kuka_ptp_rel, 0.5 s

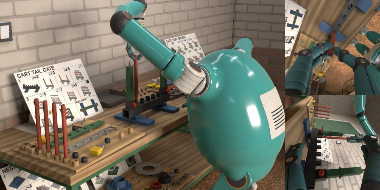R joints 80 96 -122 130 40 65 -8, 287 -174 962, 23 95 21, -24 -15 96, 126, tips 0 -75 146, 12 74 147, -12 74 147. L joints 145 54 -88 93 -55 96 -79, 436 64 1162, 4 2 -100, -85 -52 -5, 2, tips 0 10 144, 12 -6 146, -12 -11 146. Torso joints 431. Base. Camera -721 1568 1523, 58 -77 -28, -80 -60 -1

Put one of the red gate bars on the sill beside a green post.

R: PTP_REL {A1 -0.35, A2 -0.61, A3 -0.11, A4 -0.46, A5 0.20, A6 0.18, A7 -0.20}
L: PTP_REL {A1 -0.75, A2 0.12, A3 -1.16, A4 1.21, A5 -0.38, A6 -1.79, A7 0.02}
L: GRIP(0.0)
SET_torso({t1 1.9})
